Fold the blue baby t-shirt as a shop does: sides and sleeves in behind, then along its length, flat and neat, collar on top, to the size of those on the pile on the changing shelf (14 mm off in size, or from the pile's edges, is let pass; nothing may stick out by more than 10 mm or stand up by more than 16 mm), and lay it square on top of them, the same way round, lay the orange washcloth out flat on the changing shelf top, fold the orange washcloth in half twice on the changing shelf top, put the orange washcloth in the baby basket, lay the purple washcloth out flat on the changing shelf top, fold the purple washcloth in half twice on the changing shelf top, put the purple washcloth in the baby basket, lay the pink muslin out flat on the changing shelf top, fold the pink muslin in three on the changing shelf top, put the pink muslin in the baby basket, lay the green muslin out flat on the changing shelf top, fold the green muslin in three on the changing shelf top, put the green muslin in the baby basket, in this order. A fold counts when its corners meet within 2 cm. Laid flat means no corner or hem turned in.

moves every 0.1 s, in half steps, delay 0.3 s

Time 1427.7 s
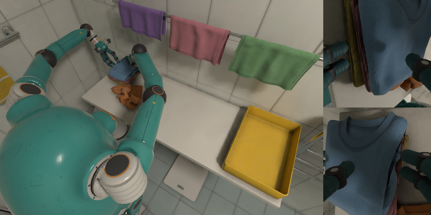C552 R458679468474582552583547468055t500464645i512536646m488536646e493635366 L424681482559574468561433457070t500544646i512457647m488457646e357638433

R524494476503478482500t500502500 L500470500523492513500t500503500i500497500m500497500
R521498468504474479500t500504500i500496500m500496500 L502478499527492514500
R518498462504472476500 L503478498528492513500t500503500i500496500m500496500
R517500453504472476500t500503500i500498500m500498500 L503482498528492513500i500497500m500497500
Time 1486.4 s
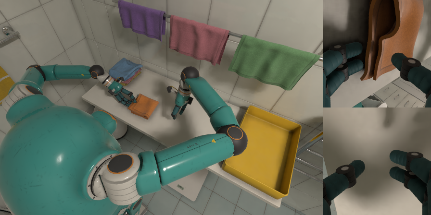C552 R518683380484598490551517584030t500476646i512523647m488523647e551626316 L457693408568567470562426473034t500526645i512475647m488475646e342654423

L502500499t500495499i500504499m500504499
Lt500499500i500501500m500501500
Lt500496499i500503499m500503499
L502502499t500499501i500502501m500502501
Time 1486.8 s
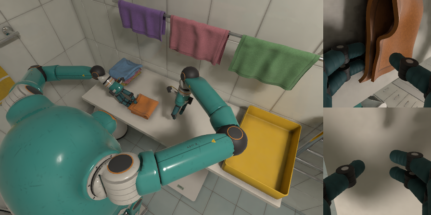C552 R518683380484598490551517584030t500476646i512523647m488523647e551626316 L458693407568567470562426473025t500521645i512479646m488479646e343655423

Lt500499500i500501500m500501500
Lt500494498i500504499m500505499
Lt500499500i500501500m500501500
Lt500496499i500504499m500504499
Lt500501501i500499500m500500501
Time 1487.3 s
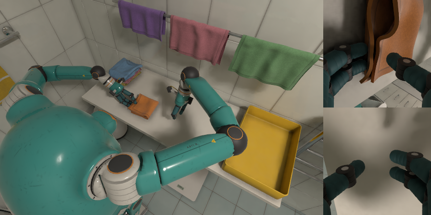C552 R518683380483598490551517584030t500476646i512523647m488523647e551626316 L458694407568567470562426474020t500519644i512482646m488481646e343655423

Lt500496499i500503499m500504499
L501500502t500502501i500498501m500499501
Lt500498500i500502500m500502500
Lt500501501i500500501m500500501
L502500499t500499500i500501500m500502500
Lt500494498i500505499m500506498
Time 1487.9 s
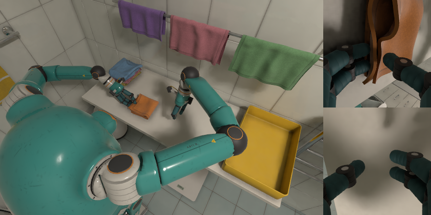C552 R518683380483598490551517584030t500476646i512523647m488523647e551626316 L458694408568567470562426473015t500516644i512484646m488484646e343655423

Lt500499500i500501500m500501500
Lt500497499i500503499m500503499
Lt500503502i500498501m500498501
Lt500497500i500502500m500502500
Lt500492497i500506498m500506498
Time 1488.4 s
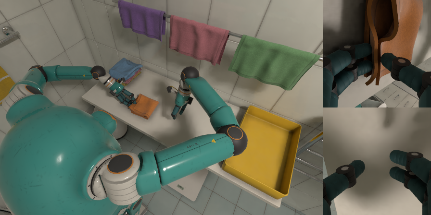C552 R518683380484598490551517584030t500476646i512523647m488523647e551626316 L458694407568567470562426473010t500513644i512486645m488488646e343655423

Lt500489495i500509497m500509497
Lm500508497
Lt500493497i500506498
hold
hold
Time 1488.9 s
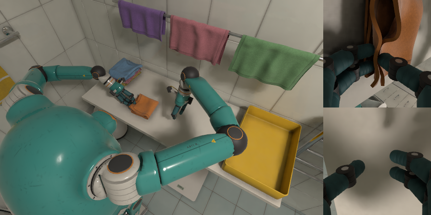C552 R518683380483598490551517584030t500476646i512523647m488523647e551626316 L458694407568567470562426473002t500510643i512490645m488490645e343655423

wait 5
L506490498
L509480495
L512476496
L512478496
L513480494
L514482492
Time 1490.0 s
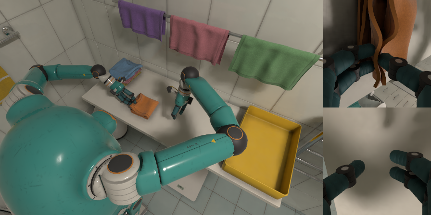C552 R518683380484598490551517584030t500476646i512523647m488523647e551626316 L460690407568567470562426473002t500510643i512490645m488491645e345654424

L515484490
L515486490502498499500
L517488492
L517490492
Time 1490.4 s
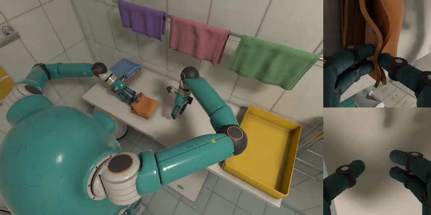C552 R518683380484598490551517584030t500476646i512523647m488523647e551626316 L462687405568567470562426473002t500510643i512490645m488491645e347654425

L511494494
hold
hold
hold
